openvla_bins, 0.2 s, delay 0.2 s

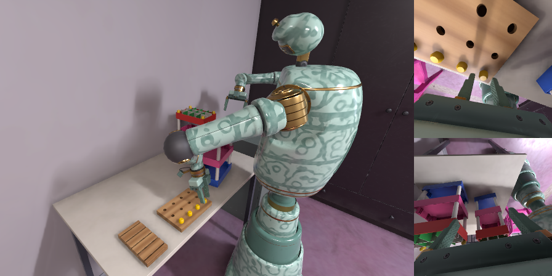R 173 -178 1292, -26 97 -5, 90 22 -38, 110. L -10 271 915, 22 93 29, 44 -36 82, 36. Base. Camera 679, 4 -91 -42

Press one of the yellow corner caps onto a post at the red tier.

128 128 128 128 128 128 255 128 128 128 128 128 128 84 128 128 128
